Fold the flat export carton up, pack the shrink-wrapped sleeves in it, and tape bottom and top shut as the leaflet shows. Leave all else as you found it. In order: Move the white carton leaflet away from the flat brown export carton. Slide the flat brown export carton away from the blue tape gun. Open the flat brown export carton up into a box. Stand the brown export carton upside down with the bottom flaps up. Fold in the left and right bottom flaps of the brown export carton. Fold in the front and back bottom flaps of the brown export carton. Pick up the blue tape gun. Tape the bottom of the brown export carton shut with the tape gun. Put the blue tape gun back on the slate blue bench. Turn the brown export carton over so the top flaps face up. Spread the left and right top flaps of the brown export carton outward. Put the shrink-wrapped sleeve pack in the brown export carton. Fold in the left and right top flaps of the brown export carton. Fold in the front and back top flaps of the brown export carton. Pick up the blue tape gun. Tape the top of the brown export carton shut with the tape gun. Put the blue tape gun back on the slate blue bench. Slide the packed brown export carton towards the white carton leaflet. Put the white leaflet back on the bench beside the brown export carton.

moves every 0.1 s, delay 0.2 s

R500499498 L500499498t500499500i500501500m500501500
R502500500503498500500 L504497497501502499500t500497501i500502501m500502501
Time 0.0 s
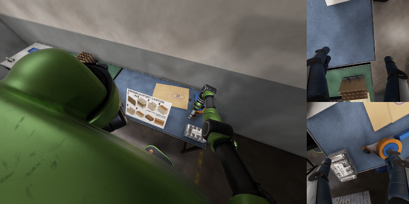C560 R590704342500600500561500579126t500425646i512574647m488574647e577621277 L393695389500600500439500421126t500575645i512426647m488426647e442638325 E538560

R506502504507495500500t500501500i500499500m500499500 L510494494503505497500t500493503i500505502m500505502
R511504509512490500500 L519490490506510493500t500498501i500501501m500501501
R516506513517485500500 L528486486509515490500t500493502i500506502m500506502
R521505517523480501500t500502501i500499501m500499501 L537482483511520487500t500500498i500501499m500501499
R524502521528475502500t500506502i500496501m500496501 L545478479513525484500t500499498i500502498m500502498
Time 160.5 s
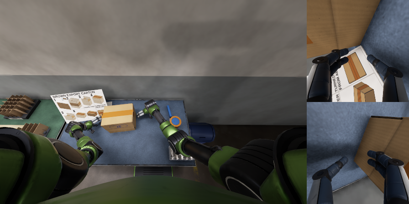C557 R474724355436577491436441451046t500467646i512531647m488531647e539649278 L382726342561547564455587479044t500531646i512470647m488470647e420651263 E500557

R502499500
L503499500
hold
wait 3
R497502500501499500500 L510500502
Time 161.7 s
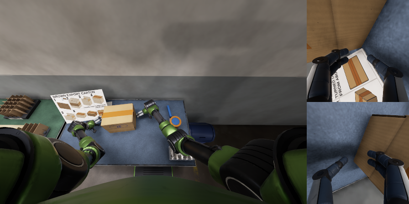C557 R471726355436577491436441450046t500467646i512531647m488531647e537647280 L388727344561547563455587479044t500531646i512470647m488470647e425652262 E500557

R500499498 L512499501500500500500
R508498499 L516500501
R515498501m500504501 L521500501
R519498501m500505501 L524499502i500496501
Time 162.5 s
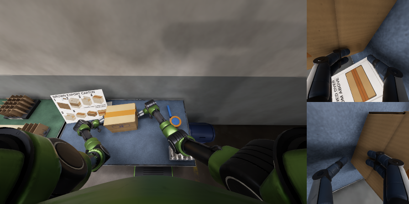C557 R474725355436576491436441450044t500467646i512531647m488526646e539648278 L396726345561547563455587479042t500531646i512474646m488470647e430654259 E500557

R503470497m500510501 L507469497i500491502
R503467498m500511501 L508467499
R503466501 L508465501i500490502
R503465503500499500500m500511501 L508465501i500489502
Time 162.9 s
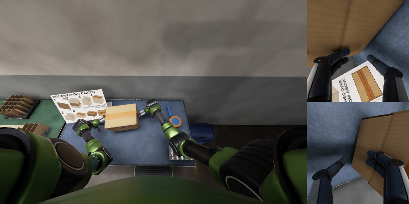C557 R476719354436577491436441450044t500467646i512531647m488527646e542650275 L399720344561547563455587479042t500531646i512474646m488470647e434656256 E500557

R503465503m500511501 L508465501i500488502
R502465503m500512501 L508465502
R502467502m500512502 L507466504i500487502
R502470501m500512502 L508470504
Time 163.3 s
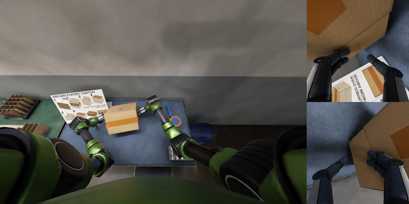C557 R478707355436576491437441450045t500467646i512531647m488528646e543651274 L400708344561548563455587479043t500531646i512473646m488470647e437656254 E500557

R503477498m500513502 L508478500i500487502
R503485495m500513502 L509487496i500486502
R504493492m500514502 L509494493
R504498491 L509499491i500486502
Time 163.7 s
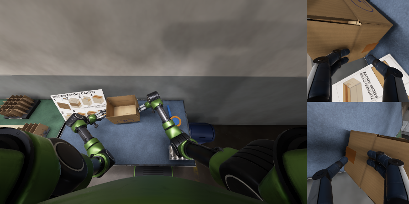C557 R479699356436577491436441450045t500467646i512531647m488529646e543651275 L401700345561548563455586479043t500531646i512472646m488470647e437656254 E500557

R504508490m500514502 L509509491i500486501
R503517489m500514502 L508518491i500485501
R502520486m500514502 L507521489
R501518483m500515502 L507518485
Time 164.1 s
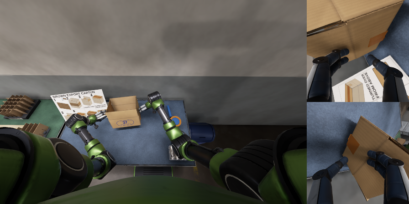C557 R481698354436577491436441450045t500467646i512531647m488529646e544652273 L403699343561548563455587479044t500531646i512471646m488470647e439657252 E500557

R502513477 L507513478
R503511473 L508511473500500500500i500488502
R503513468 L509513468i500492502
R502515466 L510516466i500497502
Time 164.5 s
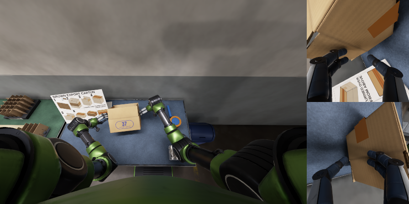C557 R482704349436576491436441450046t500467646i512531647m488529647e546653268 L404705339561547563455587479047t500531646i512465646m488470647e441657249 E500557

R501519466 L510520467i500500502
R500522467 L510522470i500504502
R500523471 L510523474i500507502
R499522475 L510522477i500510501
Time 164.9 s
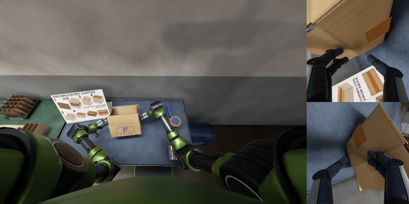C557 R484708341435576491437441450047t500467646i512531647m488532647e550656261 L404708330562546564456588480050t500531646i512457647m488470647e445658246 E500557

R498517482 L510519484i500511501
R498511489 L508515490i500510501
R502504495 L501508496i500504501
R509499498 L493502496i500496502
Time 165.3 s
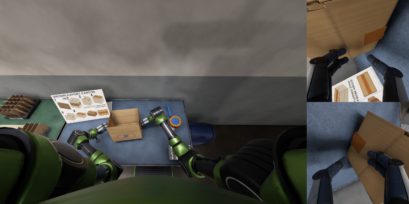C557 R485714332435576491437440450046t500467646i512531647m488530647e553657254 L406714322562545564457588480045t500531646i512468647m488470647e449658243 E500557

R517495500m500511501 L484497495i500494502
R524492501m500506500 L477493495i500494501
R521493501m500494499 L479493496i500497499
Rm500489498
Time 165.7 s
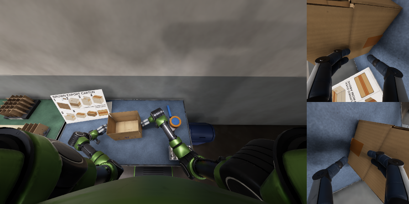C557 R487715331436576491437441450052t500467646i512531647m488542648e554657252 L404716320562547563455587479043t500531646i512472648m488470647e449658242 E500557

Rm500490499
R502499500m500494499
hold
hold
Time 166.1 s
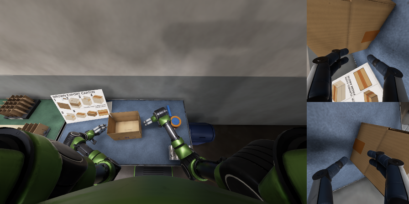C557 R492713331436577491437441450048t500467646i512531647m488534647e555657250 L399715319562547563455587479044t500531646i512470647m488470647e446658244 E500557

L492498500500498500500
L483496502500494499500
L474494507499487496500
L472492511498479493500i500501500
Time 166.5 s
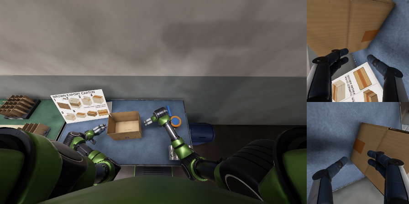C557 R492713332436577491437441450047t500467646i512531647m488531646e555657251 L398714319561547564455587478044t500531646i512470647m488470647e446658245 E500557

L474489516498470490500
L478487519498464488500t500499500m500501500
L484486521498460487500
L489485522498459486500t500498500i500501500
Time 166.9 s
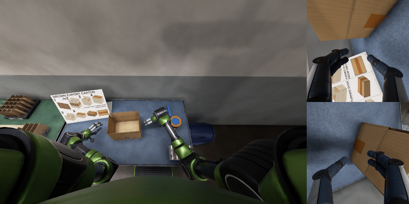C557 R492713331436577491436441450047t500467646i512531647m488531646e555657250 L389712323548544576469589468044t500531646i512470647m488470647e443657246 E500557

L493484523499459484500t500499500
L495484523499459483500t500498500i500501500m500501500
L496484523500460482500t500500499
L497484523500460482500i500501500m500501500
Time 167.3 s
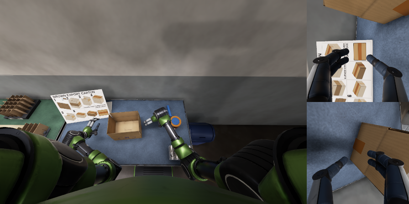C557 R492713332436577491437441450047t500467646i512531647m488531646e555657251 L383707333512541591505591458041t500529646i512471647m488471647e448658243 E500557

L499484523501460481500
L501485524501460480500
L502485524502461479500t500496500i500503499m500503499
L502484524502461479500t500499501i500501500m500501500
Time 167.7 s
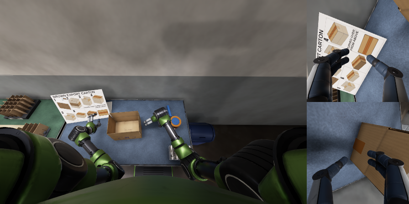C557 R492713332436577491437441450047t500467646i512531647m488531646e555657251 L382702339484541590536587467041t500529645i512472647m488472647e451658241 E500557

L503484524502462478500t500498500i500503499m500503499
L504484524502463477500t500500501i500501500m500501500
L504483525502463475500
L506483525502464475500t500499500
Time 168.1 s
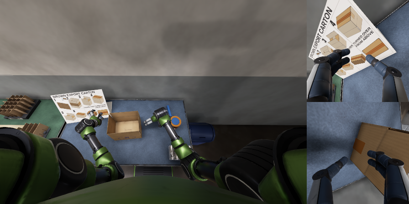C557 R492713332436577491437441450047t500467646i512531647m488531646e555657251 L382698347457547577565575490037t500528645i512474646m488474646e451658240 E500557

L507483525502464474500
L508483524502465473500
L508483524503465472500
L508484524502466472500
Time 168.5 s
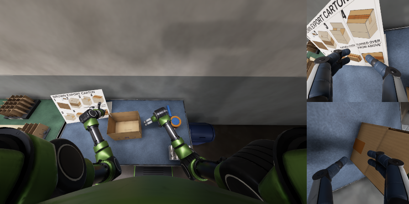C557 R492713331436577491436441450047t500467646i512531647m488531646e555657250 L383693355444560558581554522036t500527645i512474646m488474646e447658245 E500557

L509484525502467471500i500501500m500501500
L509484525502468470500i500499500m500499500
L511484525502468469500t500496499i500502500m500502500
L512484524502469469500t500499500
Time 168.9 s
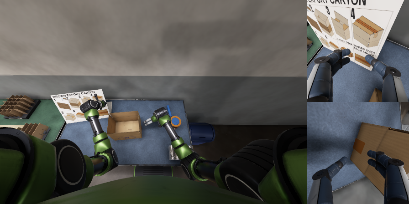C557 R492713331436577491436441450047t500467646i512531647m488531646e555657250 L386688364449578537578524558035t500526645i512474646m488474646e440656258 E500557

L513484524501470468500t500497500
L514484524501470468500t500500501
L515483523501471467500
L517483523501472466500
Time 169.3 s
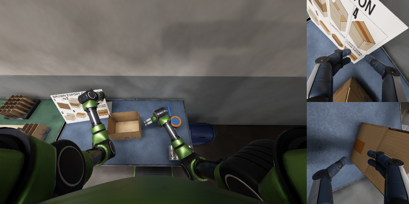C557 R492713331436577491437441450047t500467646i512531647m488531646e555657250 L390683372469592523557499582031t500524645i512476646m488476646e435653269 E500557

L520483522500473465500i500501500
L523484522500474465500t500499499i500500501
L528486521500476468500i500501500m500501500
L532488518500480472500
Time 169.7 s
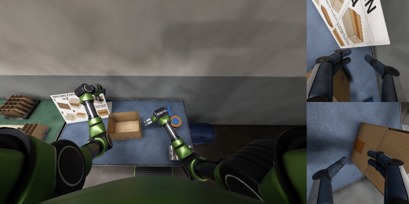C557 R492713331436577491437441450047t500467646i512531647m488531646e555657250 L395679378495598518530484594031t500525646i512476646m488476646e431650276 E500557

L533491513500486479500t500501500
L531493508500491486500
L522496504
L513497501500498497500
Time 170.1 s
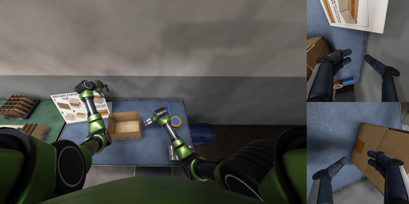C557 R492713331436577491436441450047t500467646i512531647m488531646e555657250 L407676384522596520502479598030t500524645i512477646m488477646e430648280 E500557

hold
hold
hold
B499500500
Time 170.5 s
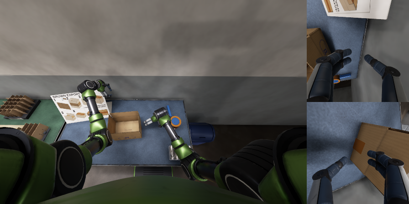C557 R492713331436577491437441450047t500467646i512531647m488531646e555657250 L410675385524595520500479598031t500524645i512477646m488477646e431648280 E500557

B492497501
B480493503
B466488506
R502497494501500500500 B454485508
B446482509
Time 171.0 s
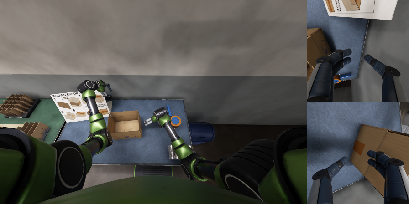C558 R492714330437577490436441450047t500467646i512531647m488531646e556657247 L410676384524595520500480598031t500524645i512477646m488477646e432648277 E500557

B443481509
R501500500 B445481508
B452483507
B462487506
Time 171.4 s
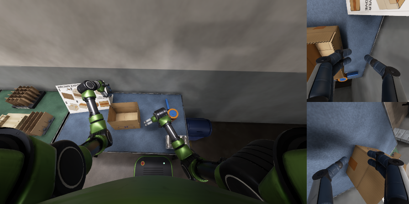C557 R492713331437577491436442449047t500467646i512531647m488531646e556657250 L410675385524595521500479598031t500524645i512477646m488477646e431648281 E500557

B474491505
L499502503 B488496503
B492493504
B486483508
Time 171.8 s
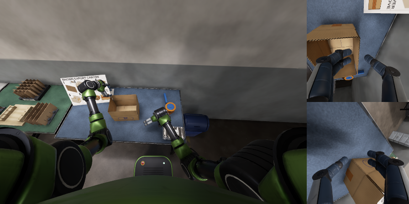C557 R491713332436577491436442450047t500467646i512531647m488531646e554657252 L409675386524595521500479598031t500524645i512477646m488477646e430648283 E500557

B476472512
B472468514
B475471513
B484482508
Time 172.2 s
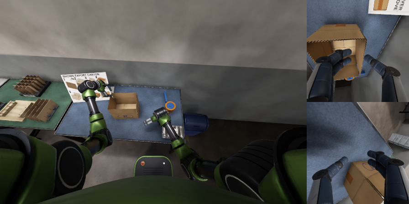C558 R494714329437577490436442450047t500467646i512531647m488531646e558657246 L411677384525595519500480598031t500524645i512477646m488477646e434648277 E500557

hold
hold
hold
hold
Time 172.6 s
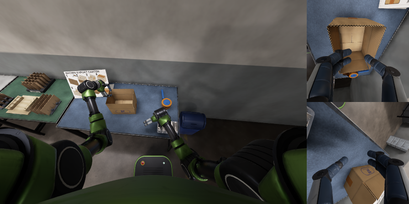C557 R490713334436576492437441449047t500467646i512531647m488531646e551658255 L408673387523595521500478598031t500524645i512477646m488477646e427648285 E500557

hold
hold
hold
hold
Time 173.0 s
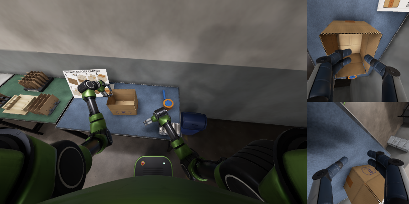C558 R493714330437577491436442450047t500467646i512531647m488531646e557657248 L410676384524595520500480598031t500524645i512477646m488477646e433648278 E500557

hold
hold
hold
hold
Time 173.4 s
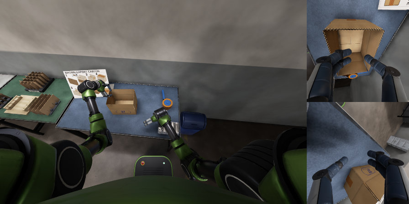C557 R491713332436577491436441450047t500467646i512531647m488531646e555657251 L409675385524595520500479598031t500524645i512477646m488477646e430648281 E500557

hold
R503490499 L502499498
R503481502501499500500t500502499
R502467507503497498500m500499500 L500502500
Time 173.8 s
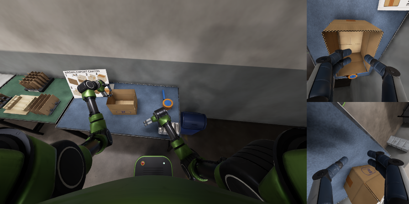C557 R492713331437577491436442450047t500467646i512531647m488531646e555657250 L410675385524595520500479598031t500524645i512477646m488477646e431648280 E500557

R498456512505494497500t500501500m500500501 L500502500
R489448524510488494500t500503500i500497500m500497500 L501502500
R480446534514483491500t500502500 L501502499
R470450544518478489500t500505499i500496499m500496499 L501503499
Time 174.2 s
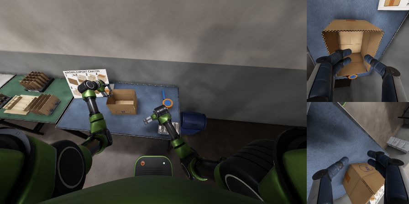C557 R492705333438578491437444447045t500469645i512531647m488531647e555657251 L409676385524595520500479598031t500524645i512477646m488477646e431648280 E500557

R463456550521476487500t500502500i500498500m500497500 L501504499
R455465554523474486500t500504500i500497500m500497500 L500504499
R450472556524473486500t500501500 L501503499
R448478557524472486500t500504499i500497499m500497499 L501503498
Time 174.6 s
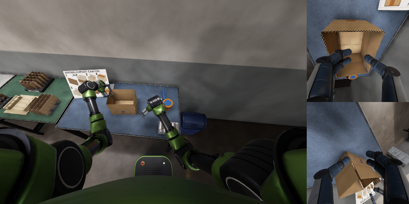C557 R484689346449586493446462425037t500473645i512527646m488527646e546655264 L409677385524595520500479598031t500524645i512477646m488477646e431648280 E500557

R449482557524472486500t500501500i500498500m500498500 L501503498
R449487556524473486500t500503500i500498500m500498500 L501503498
R450492554524474486500t500500501i500499501 L501503499501499500500
R454497548521477488500t500503500i500498500m500498500 L501503499
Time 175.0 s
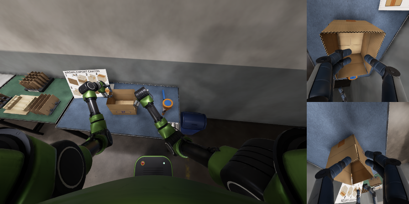C557 R468682365464593503468491406031t500476645i512524646m488525646e533647278 L410679385524595520500479598031t500524645i512477646m488477646e432648280 E500557

R462502539517482491500t500499500i500501500m500501500 L500504499
R476512525511488495500t500499500i500499500m500500501 L499512498500500500500
R490523512i500500501 L497521498
R501532504m500499500 L497530499
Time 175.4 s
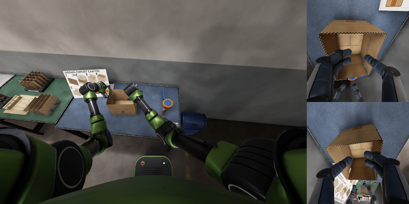C557 R453680381475595517495516401029t500477645i512523646m488523646e522637288 L410680385524595521499479598031t500524645i512477646m488477646e432649279 E500557

R507534500 L496532499
R514528499501500502500i500500499 L489527500500500499500
R522520499501500503500 L481519499500500498500
R530512500500499507500 L472511499500501494500
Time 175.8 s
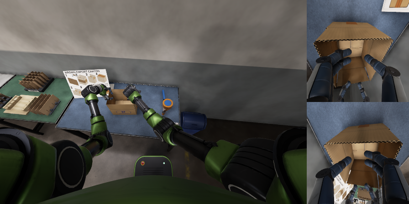C557 R451688385476595520501521402030t500476645i512523647m488523647e520635290 L408688385524595521500479598031t500524645i512477646m488477646e432649278 E500557

R535508500500498510500 L467506498500502490500
R538508500500497514500 L464506498501503486500
R537512499500497515500i500500501 L464509499501503485500
R533514499500497514500 L469512499501503486500
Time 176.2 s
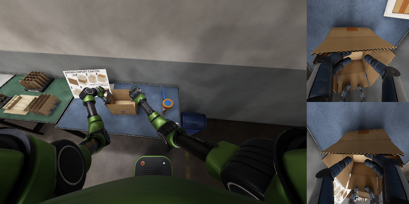C557 R458694385470593520500521402030t500476645i512523646m488523647e526640287 L401694385530593520499479598030t500524645i512477646m488477646e427647281 E500557

R526513499500497511500 L476510499501503489500
R513503499500499505500 L489501499501502495500
R501490498500500499500i500501500 L502489499500500501500
R488475497501501494500 L515474499500499507500
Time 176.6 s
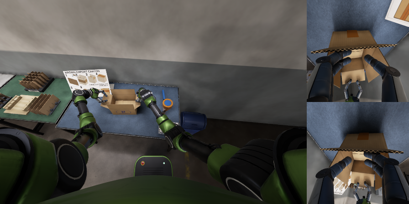C557 R468698385455587518500521402029t500476645i512522647m488523647e537646282 L391697385546587519499479598031t500524645i512477646m488477646e415639288 E500557

R479464497500502490500i500501500 L524463499500498511500
R475458497500502488500 L527457499500498513500
R475458499500502488500i500501500 L527459499500498512500
R482470498500502492500 L520470499500498508500
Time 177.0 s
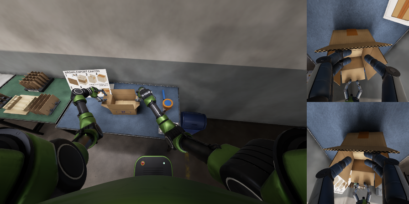C557 R465690385461590519500521402030t500476645i512523647m488523647e532644284 L394690385539590520499479598030t500524645i512477646m488477646e422644284 E500557

R490483499i500500499
Ri500499500
R500497499
hold
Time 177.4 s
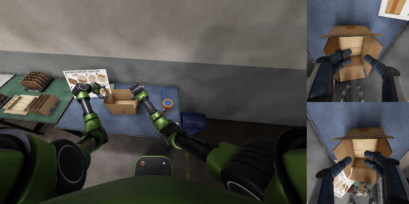C557 R459682385469593520500521402030t500476645i512523647m488523647e528641286 L400681385531593521499479598030t500524645i512477646m488477646e426646282 E500557

hold
hold
R508498494t500499500i500501500m500501500
R517498489500500499500t500496500i500505500m500505500
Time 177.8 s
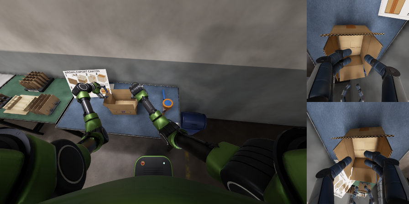C557 R459681385469593520500521402030t500476645i512523647m488523647e527640286 L400681385531593520499479598030t500524645i512477646m488477646e426646282 E500557

R529500480499501499500t500495500
R538503472498502499500
R548508463497503499500t500492500i500508500m500507500
R554512457496504498500t500496500i500504500m500504500
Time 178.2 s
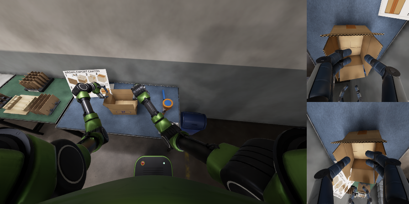C557 R465681381470593520500520402038t500472645i512527647m488527647e530643283 L400681385531593520499479598030t500524645i512477646m488477646e426646282 E500557

R559516453495504498500t500489500i500511500m500511500
R561518452495504498500t500497500i500504500m500504500
R562520452495504498500t500490500i500510500m500511500
R561522452494504497500t500497500i500504500m500504500
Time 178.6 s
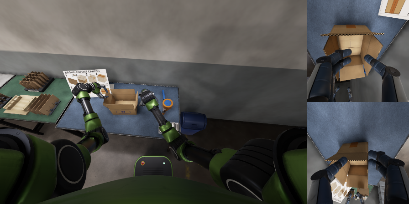C557 R481685368472595517496517401054t500464645i512535647m488535647e540651271 L400681385531593520499479598030t500524645i512477646m488477646e426646282 E500557

R561523453494504497500t500489500i500511500m500511500
R561525453494504497500t500496500i500504500m500503500
R560524452495505498500t500490500i500510500m500510500
R559524451495505498500t500496500i500504500m500504500
